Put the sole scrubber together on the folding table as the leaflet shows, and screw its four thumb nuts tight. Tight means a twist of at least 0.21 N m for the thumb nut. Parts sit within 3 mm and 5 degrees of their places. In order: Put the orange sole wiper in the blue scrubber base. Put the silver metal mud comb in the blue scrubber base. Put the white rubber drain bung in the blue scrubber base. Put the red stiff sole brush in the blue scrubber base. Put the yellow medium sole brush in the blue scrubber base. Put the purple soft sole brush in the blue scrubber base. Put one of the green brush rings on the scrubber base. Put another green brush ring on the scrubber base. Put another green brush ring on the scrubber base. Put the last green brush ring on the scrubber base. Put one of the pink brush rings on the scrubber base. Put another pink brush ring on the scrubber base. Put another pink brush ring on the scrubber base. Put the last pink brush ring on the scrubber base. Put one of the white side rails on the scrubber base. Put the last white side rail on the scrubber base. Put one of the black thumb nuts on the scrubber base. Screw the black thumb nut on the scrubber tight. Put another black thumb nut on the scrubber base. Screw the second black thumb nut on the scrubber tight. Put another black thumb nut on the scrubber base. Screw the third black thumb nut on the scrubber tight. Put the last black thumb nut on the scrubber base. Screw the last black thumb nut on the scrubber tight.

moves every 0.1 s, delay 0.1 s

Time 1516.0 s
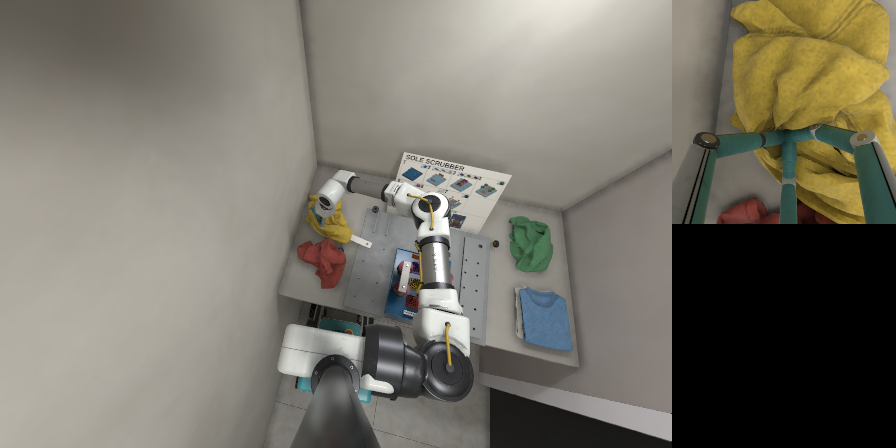C566 R482775378483598510583520449000t500497697i505502694m500506693e565666331

hold
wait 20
R499495499
R501489498
R502482498
R504477497
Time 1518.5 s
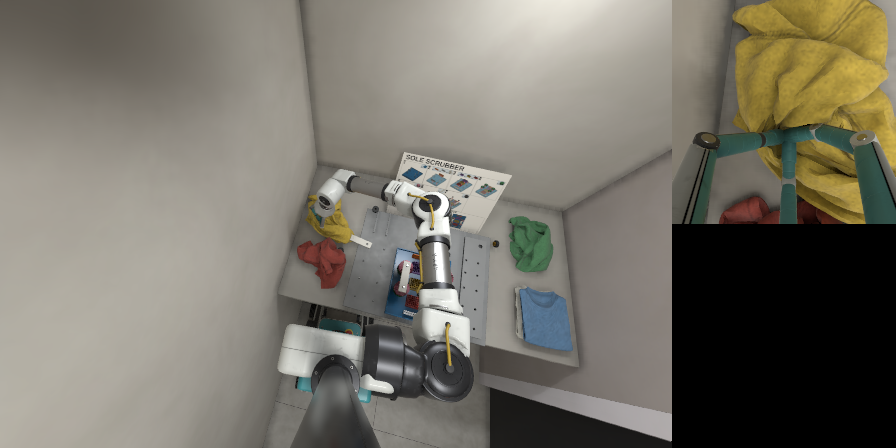C566 R482773378482598510583520449000t500497698i505501694m500506693e566664331

R508473496499502499500
R511471494498504497500
R516475493497508495500
R519481491495511494500
R522486490494513493500
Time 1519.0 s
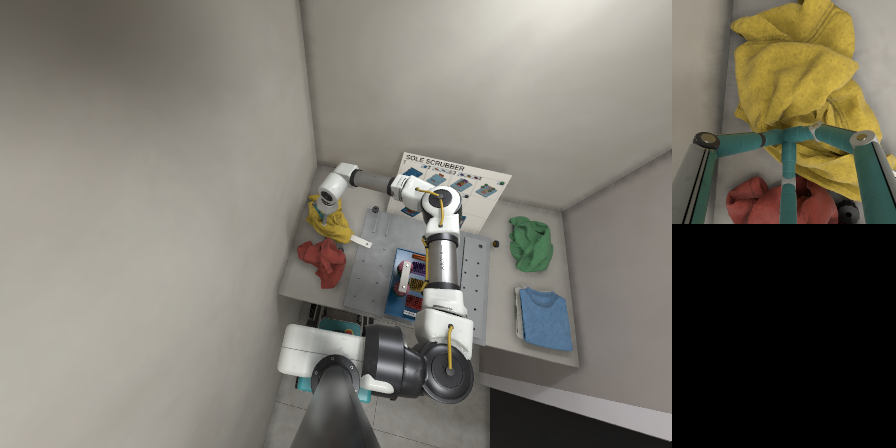C566 R488763376487599509580516442000t500497698i505501694m500506693e570657331

R523488490494514492500
R522489490495513493500
R519491491495511493500
R517492492496510494500
R514494493496508495500
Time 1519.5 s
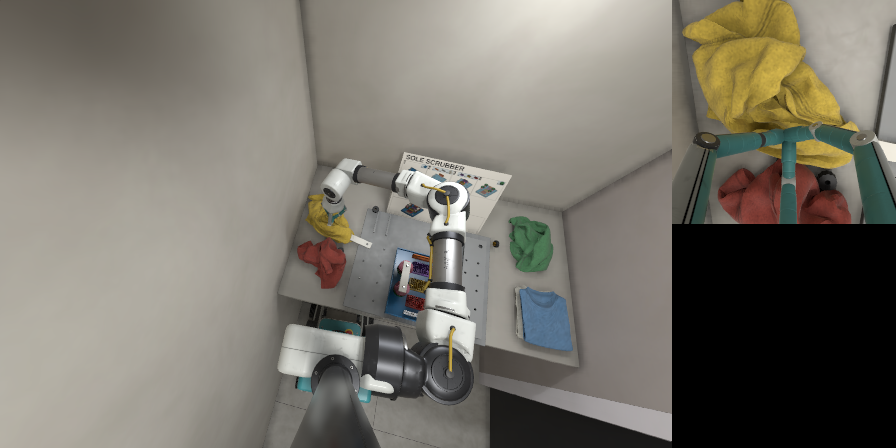C566 R497759372497600503570504429000t500497698i505501694m500506693e572652330

R510495495497507496500e500493500
R507496496498505497500
hold
R501498498
hold
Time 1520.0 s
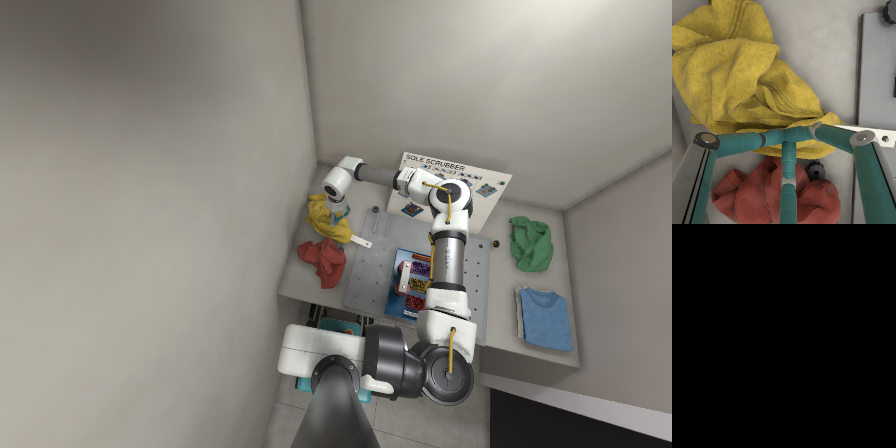C566 R501758370501600500565500424000t500497698i505501694m500506693e572649330

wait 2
R499499499t500486501i519512505m477507506
hold
Rt500485501i519513505m478508506
Rt500483501i516510501m482510502
Rt500483501i510506501
